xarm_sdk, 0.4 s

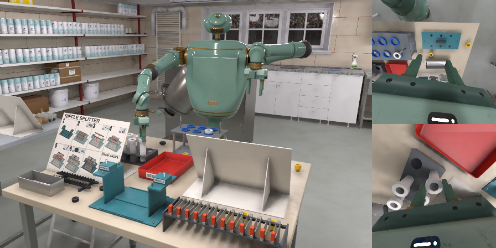R 587 -295 145, 0 0 -100, 85 53 0, 41. L 381 251 375, 0 0 -100, 42 91 0, 58. Base. Camera 2051 271 663, -94 -22 -27, -23 97 1
right.set_servo_cartesian([586.6, -294.7, 145.1, 179.8, 0.0, 122.2])
right.set_gripper_position(315)
left.set_servo_cartesian([381.0, 251.4, 375.2, -179.9, -0.2, 155.0])
left.set_gripper_position(446)
base.move(0.0, 0.0, 0.0)

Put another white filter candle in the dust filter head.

right.set_servo_cartesian([586.8, -294.4, 194.9, 179.8, 0.0, 122.2])
right.set_gripper_position(270)
left.set_servo_cartesian([380.9, 251.6, 375.2, -179.9, -0.2, 155.0])
